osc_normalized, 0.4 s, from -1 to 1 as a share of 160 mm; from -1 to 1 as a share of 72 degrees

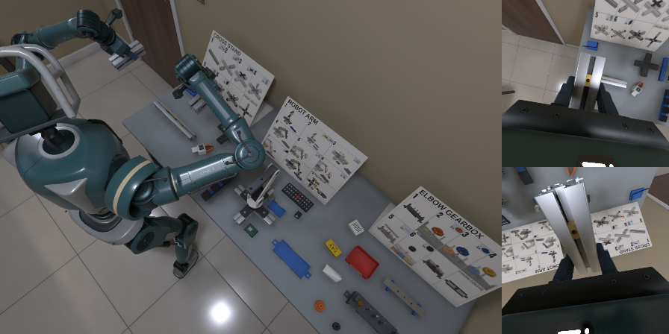R 478 -167 413, 47 1 -88, 21 97 12, 40. L 473 205 409, 48 1 -88, -24 -96 -14, 40. Base. Camera -65 -594 1158, 42 19 -89, 50 -87 5

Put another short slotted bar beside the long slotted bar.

[0.000, 0.000, 0.000, 0.000, 0.000, 0.000, 0.52, 0.000, 0.000, 0.000, 0.000, 0.000, 0.000, 0.53, 0.129, 0.308, -0.011]
